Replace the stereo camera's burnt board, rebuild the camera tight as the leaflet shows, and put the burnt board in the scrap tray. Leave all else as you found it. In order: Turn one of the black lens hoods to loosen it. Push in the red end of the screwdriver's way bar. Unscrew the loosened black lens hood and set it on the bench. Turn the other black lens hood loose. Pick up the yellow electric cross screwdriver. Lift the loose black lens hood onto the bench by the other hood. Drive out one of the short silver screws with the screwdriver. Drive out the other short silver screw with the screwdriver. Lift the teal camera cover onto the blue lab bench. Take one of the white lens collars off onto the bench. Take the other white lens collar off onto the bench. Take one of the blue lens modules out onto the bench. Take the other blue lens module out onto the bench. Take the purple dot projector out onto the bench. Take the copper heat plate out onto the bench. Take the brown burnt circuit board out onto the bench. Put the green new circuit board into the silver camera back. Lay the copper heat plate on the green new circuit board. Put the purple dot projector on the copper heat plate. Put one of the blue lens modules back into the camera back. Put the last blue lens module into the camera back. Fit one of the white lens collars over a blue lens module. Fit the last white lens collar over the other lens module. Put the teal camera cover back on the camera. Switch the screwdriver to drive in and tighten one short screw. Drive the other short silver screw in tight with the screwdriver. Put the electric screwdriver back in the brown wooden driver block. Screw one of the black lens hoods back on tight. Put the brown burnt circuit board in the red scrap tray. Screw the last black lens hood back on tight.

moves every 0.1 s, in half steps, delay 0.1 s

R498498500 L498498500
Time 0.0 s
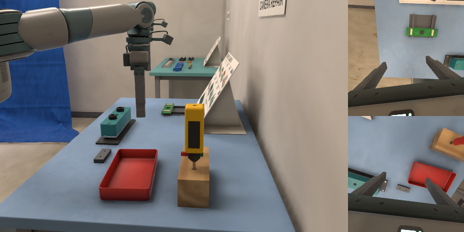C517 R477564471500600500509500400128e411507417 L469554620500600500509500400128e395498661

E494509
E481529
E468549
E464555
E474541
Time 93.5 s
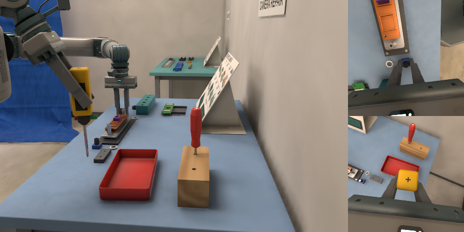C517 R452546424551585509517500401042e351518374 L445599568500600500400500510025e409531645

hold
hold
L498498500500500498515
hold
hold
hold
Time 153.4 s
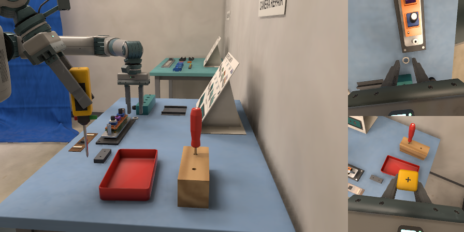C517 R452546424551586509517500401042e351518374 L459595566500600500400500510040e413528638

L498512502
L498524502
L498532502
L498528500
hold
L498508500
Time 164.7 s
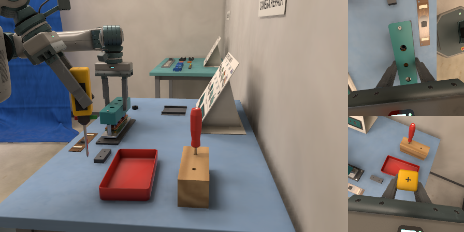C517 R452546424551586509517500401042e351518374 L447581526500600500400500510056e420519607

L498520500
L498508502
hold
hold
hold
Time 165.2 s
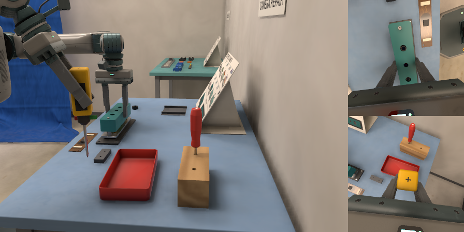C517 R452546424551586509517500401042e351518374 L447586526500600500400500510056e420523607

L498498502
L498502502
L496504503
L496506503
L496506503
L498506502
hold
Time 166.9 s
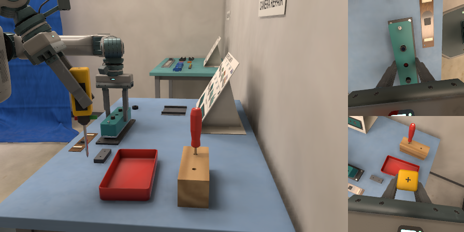C517 R452546424551586509517500401042e351518374 L447590526500600500400500510056e420525607

hold
R499496516 L498498500500500500516
R502494534 L498496500
R506492566 L498482500
R512492595 L498462502e500476498
R514492617 L500428500494498499500e499460504
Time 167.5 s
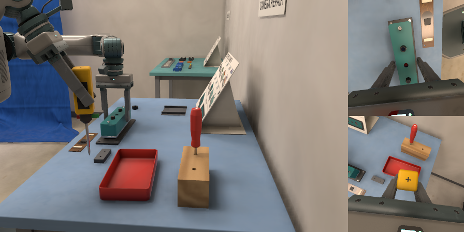C517 R453546428551586509517500401042e354517375 L447590526500600500400500510072e420525607

R517492631 L501400494486496501500e496448513
R515492635 L505378481468492502500
R518490637 L510370468448488504514
R518490637e603460562 L515380459431484503500
R518492639e605460570 L520400454423480502500
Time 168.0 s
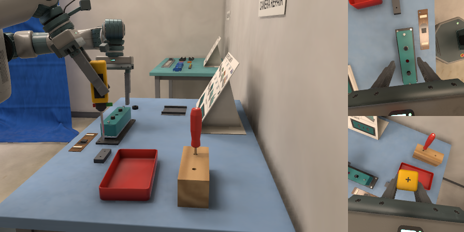C517 R457545452551586508517500401042e372511383 L448571523500599486400500506083e419517612

R516492639e602458576 L521430451418480499500
R516492637 L523454451416480498500
R514492630 L524472453415480494500
R514490619 L524478453417480493500
R510492596 L524482445429482493500
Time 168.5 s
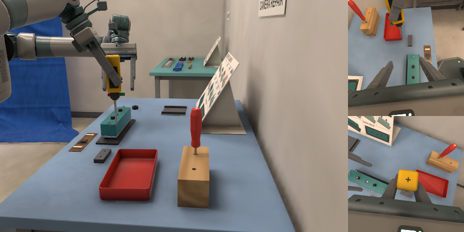C517 R461544480551586508516500401042e393503398 L453557514505578437400500493086e416532629

R507492570 L521484431446486494500
R503494538 L520488413464490495500
L516494401
L512496414
R496496503 L508498437
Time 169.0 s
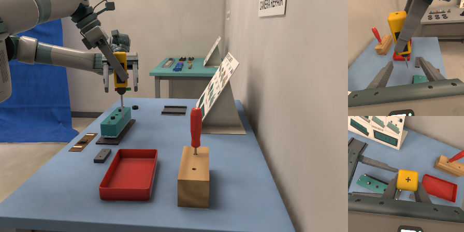C517 R463544493551586509517500401042e402500408 L457555499514551415401500484086e413550628

L504498467
hold
hold
hold
hold
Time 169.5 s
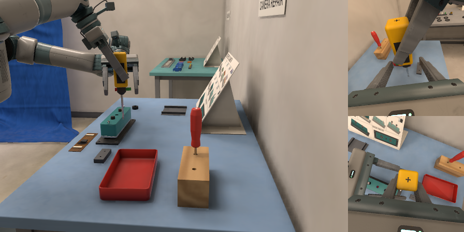C517 R463544493551586509517500401042e402500408 L459555491515550415401500483086e415550621

hold
L492498501
L486498501
L478498500
L473498499e499496506
L473498499
L480498500
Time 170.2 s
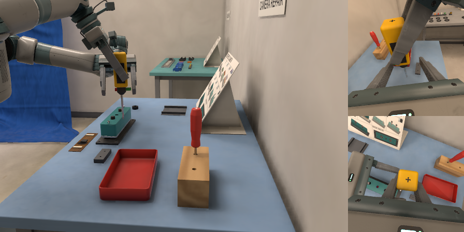C517 R463544493551586509517500401042e402500408 L456555491515550415401500483086e415550622

L484498499
hold
L494498501
hold
hold
L495498517
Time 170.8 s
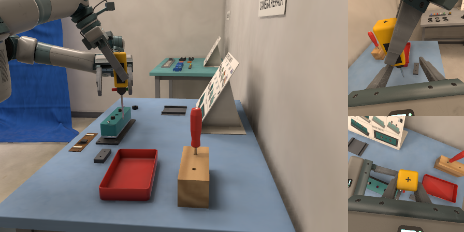C517 R463544493551586509517500401042e402500408 L454555490515550415401500483086e415550623

L495498536
L492498567
R496494503500498500500 L491498593502500500460
R491494508500494500500 L490502606509502502460
R486494511500486500500 L490508608521506504464
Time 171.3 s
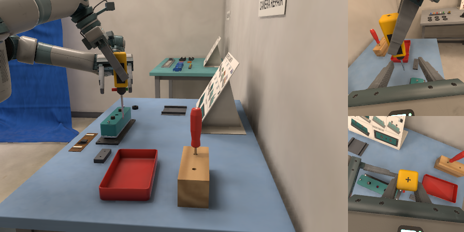C517 R463544493551586509517500402042e402500408 L453555501515550415402500483065e412550630

R475496519500474500500 L491518612540512507500
R468496522500464500500 L492526620558516507500
R462498527500456500500e484508481 L494532631573520507500
R461496530500454500500 L494532640581520507500
R459496530500452500500 L495530647584520504500e516384487
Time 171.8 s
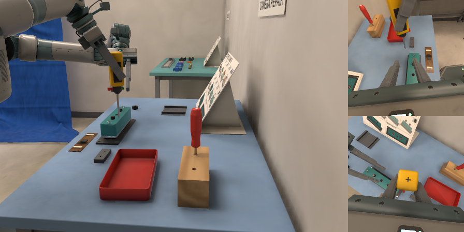C517 R458544497548586519537500407042e400501405 L452560524506575434400501492044e411539640

R457496531500452500500 L496528649584520504500e512392479
R457502531500452500500 L498526649584520500500e510404476
R459506528500454500500 L500522640579520499500e507420474
R464508525500462500500 L501516614565516498500
R471504520500470500500 L502508583548512497500
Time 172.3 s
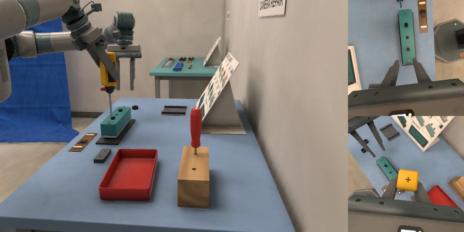C517 R450545503539586534565500424042e397503402 L452566552500599483400501506044e413519637

R482502514500482500500 L499504551530506498500
R489500508500490500500
hold
hold
hold
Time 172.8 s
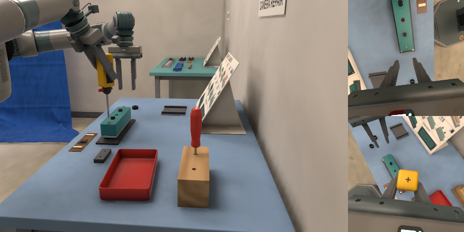C517 R447545505535586538573500432042e397505401 L452567561500600500400500510044e413514635

R494504501 L499504514
R494512499 L498514533
R494522501 L500532563
R496524501 L501548589
R496518503 L501562612
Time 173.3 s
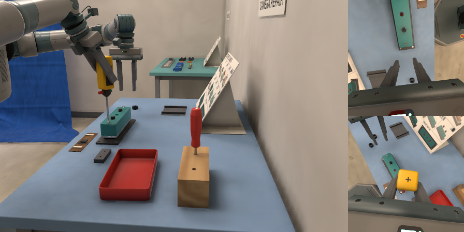C517 R447548505535586538573500432042e397506401 L453570566500600500400500510044e412515638

L499570624
L500572630e446542594
R498512500e505510503 L502572630e443538588
Re502504502 L503568624
L501564614
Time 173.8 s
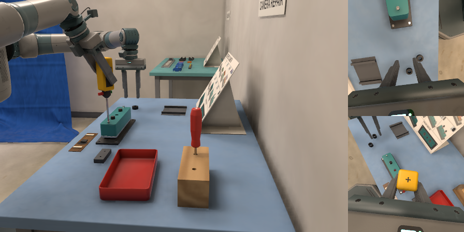C517 R447549505536585538573500432042e397507400 L453584591500600500400500510044e403524656

L501550589
R498512500 L500536565
L499518537
R498512500
hold
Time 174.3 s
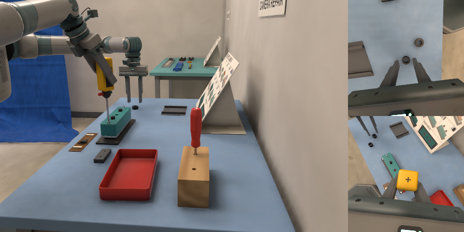C517 R447549505536585538573500432042e396507400 L454593606500600500400500510044e395529667

hold
R498512500 L500498500
hold
hold
R498512500
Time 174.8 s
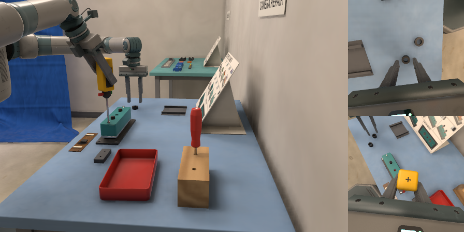C517 R447549505536585538573500432042e396507400 L454593606500600500400500510044e394529667

hold
hold
R496512501
hold
hold
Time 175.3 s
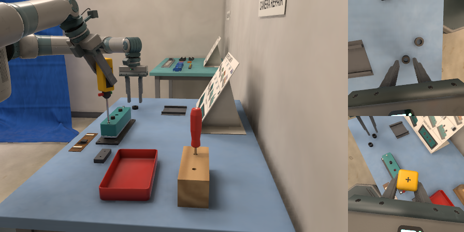C517 R447549505536585538573500432042e396507400 L454593606500600500400500510044e394529667

R498512500
hold
hold
hold
hold
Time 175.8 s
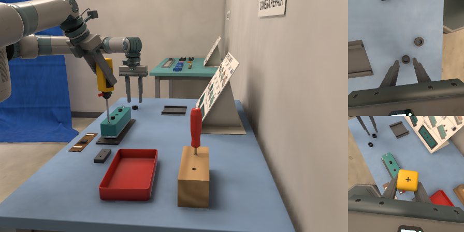C517 R447549505536585538573500432042e396507400 L454593606500600500400500510044e394529667

hold
hold
hold
hold
hold
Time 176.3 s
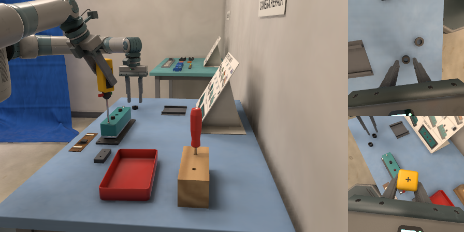C517 R447550505536585538573500432042e396507400 L454593606500600500400500510044e394529667

hold
hold
hold
hold
hold
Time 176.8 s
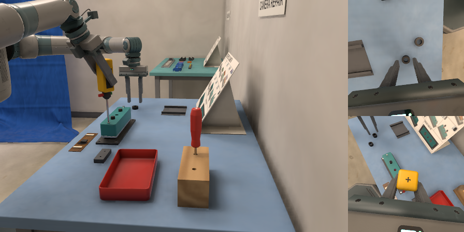C517 R447550505535585538574500433042e396507400 L454593606500600500400500510044e394529667

hold
hold
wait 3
L500500498
hold
hold
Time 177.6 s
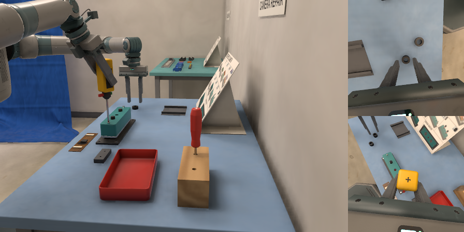C517 R447550505535585538574500433042e396507400 L454593606500600500400500510044e394529667

R498490500
R498474500
R498458509
R498444523
R500442555
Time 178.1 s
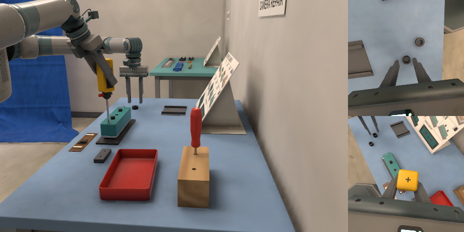C517 R447550505534586538574500433042e397507400 L454594606500600500400500510044e395529667

R503440591
R502474620e573468594
R514500636e580474613
R517504641e579474626
R513500642e571474629
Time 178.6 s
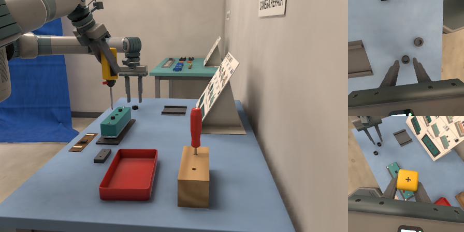C517 R449542522535586537573500432042e408500415 L454593606500600500400500510044e394529667

R508502641
R507508631
R506514605
R504512575
R502506540
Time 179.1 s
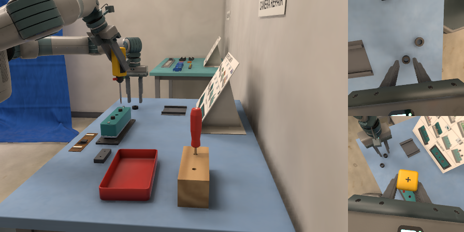C517 R451544549535586537573500432042e421496440 L454593606500600500400500510044e395529667

R499500518
hold
hold
hold
hold
hold
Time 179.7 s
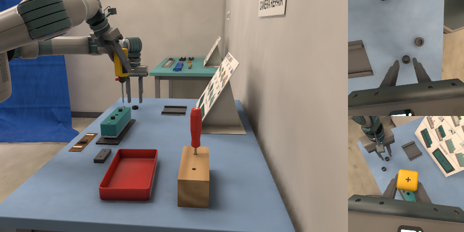C517 R452545555535586538573500432042e423496445 L454593606500600500400500510044e394529667

R497496496
R497498494
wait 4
R495504497
R495512497
R495520497502500500500
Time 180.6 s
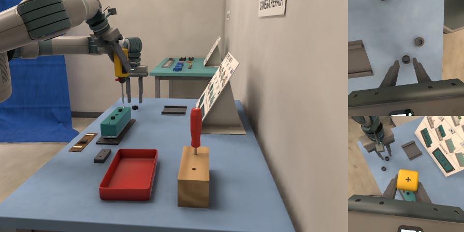C517 R452546554535586538573500432042e423497445 L454593606500600500400500510044e394529667

R495522497
R497518496
hold
hold
hold
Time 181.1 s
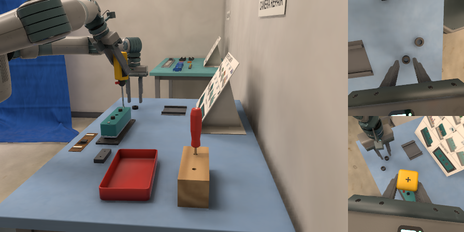C517 R452549554536585539573500432042e423499443 L454593606500600500400500510044e394529667

R498510498
hold
hold
R498510498
hold
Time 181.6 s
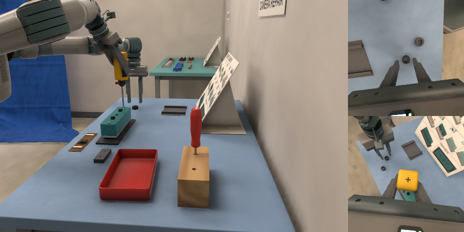C517 R452549554536585539573500432042e423499443 L454593606500600500400500510044e395529667

R498510498
hold
R498512498
hold
hold
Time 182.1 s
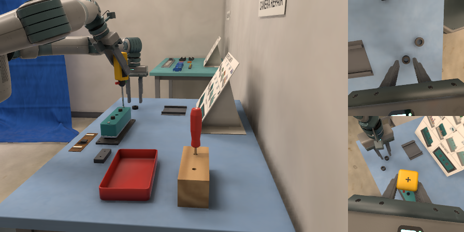C517 R452549554536585539573500432042e423499443 L454593606500600500400500510044e395529667

hold
hold
hold
R498512498
hold
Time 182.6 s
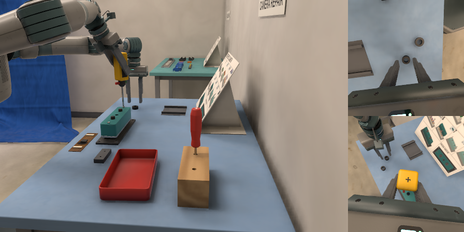C517 R452549554536585539573500432042e423499443 L454593606500600500400500510044e395529667

hold
hold
R498512498
hold
hold
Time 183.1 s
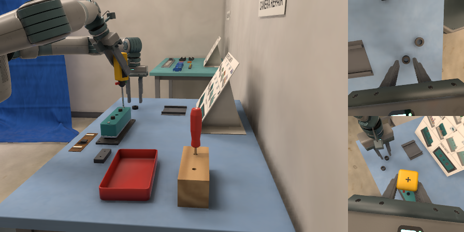C517 R452549554536585539573500432042e423500443 L454593606500600500400500510044e395529667

hold
hold
hold
hold
hold
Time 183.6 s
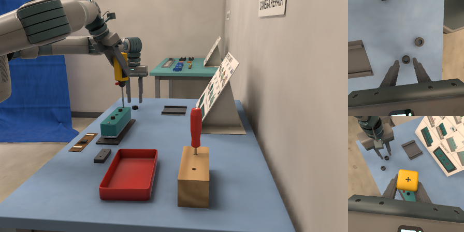C517 R452549554536585539573500432042e423500443 L454593606500600500400500510044e395529667

hold
hold
hold
hold
hold
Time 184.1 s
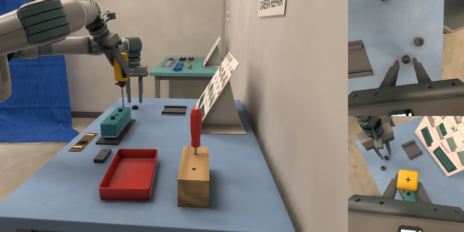C517 R452550554536585539573500432042e423500443 L454593606500600500400500510044e395529667

hold
hold
hold
hold
hold
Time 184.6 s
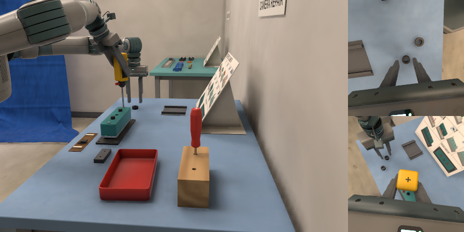C517 R452550554536585539574500432042e423500443 L454593606500600500400500510044e395529667

hold
hold
hold
hold
hold
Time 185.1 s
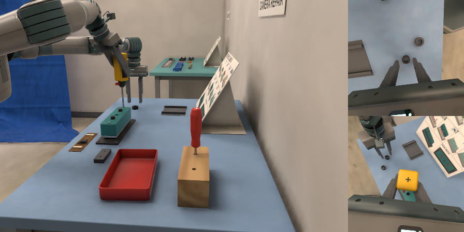C517 R452550554535585539575499434042e423500443 L454593606500600500400500510044e395529667

hold
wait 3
R498488498 L498516500
R499466496 L498534500
R504430487498506502500 L498544500
R511398471498508500500e482446489 L498536498
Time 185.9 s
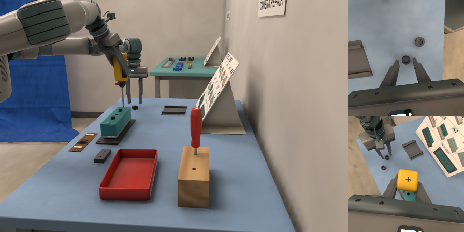C517 R452550554535585539574500433042e423500443 L454596606500600500400500510044e394530667

R523386437500514498500e471442465 L495520497
R530418401498518498500e466464441 L493506495500500498460
R552472378500522500500e466506419 L498506498500500500460
R568494363500526500500e463518411 L502504498500500500461
R571498358500526500500e461524412
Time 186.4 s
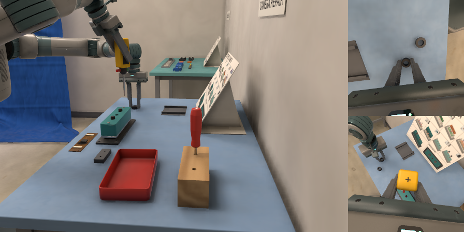C517 R457535541538585535568500426042e418493435 L453600606500600500400500510029e394533667

R567496357500526500500e458520416
R566496355500526500500e459522424 L500502500
R566496355500528500500e458520429
R566498355498528498500e459520434
R565498357498528498500e463518444
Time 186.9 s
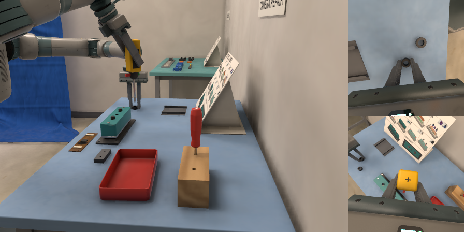C517 R471535513544585528553501415042e409497418 L453600606500600500400500510029e394533667

R565496357498526498500e464518448
R565496357500526500500e467518453
R564496356500526500500e470514461
R564498356500528500500
R564496356500528498500
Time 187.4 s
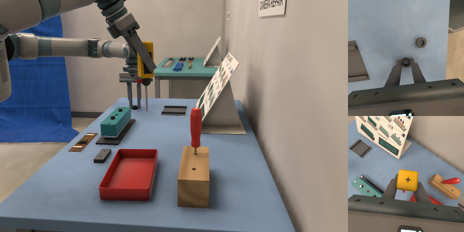C517 R485535484548586520537501407042e401500407 L454600606500600500400500510029e394533667

R564496356500528498500
R565496357500526498500
R565496357498526500500
R565496357498526498500
R565496357498528498500e503498504
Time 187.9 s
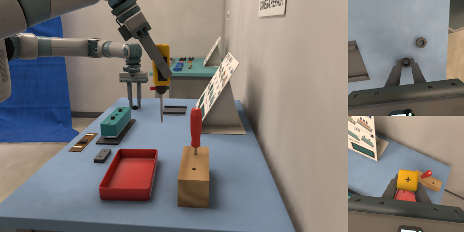C517 R498535455551586511519501402042e397503402 L454600606500600500400500510029e394533667

R563500358500528498500
R563506360500528498500
R559530369500526498500
R555552382498524498500
R542556409498518498500
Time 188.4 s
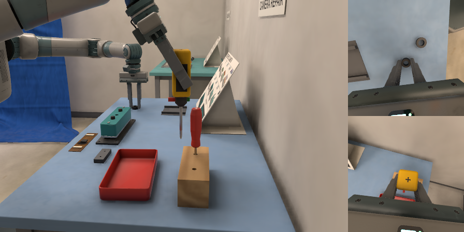C517 R511537426552586501501501400042e398504402 L454600606500600500400500510029e394533667

R528548436498512498500
R516526466
hold
hold
hold
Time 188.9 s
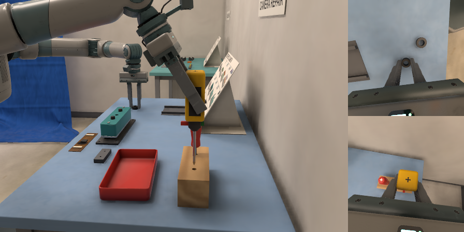C517 R517546413552585496493500400042e400508403 L454600606500600500400500510029e394533667

hold
hold
hold
R497494505
R497494507
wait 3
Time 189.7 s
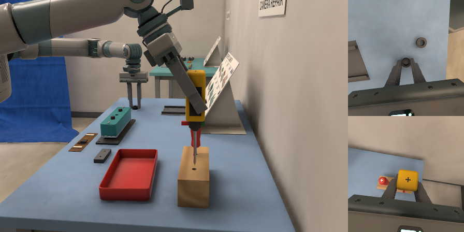C517 R517546413552585496493500400042e400508403 L454600606500600500400500510029e394533667

L500484498500496500500
L499462492500488500500
L497426472500462500500
Re505502505 L492400449500432500500e529450468
L490398427500404500500e538448456
L490408414500386500500e543450445
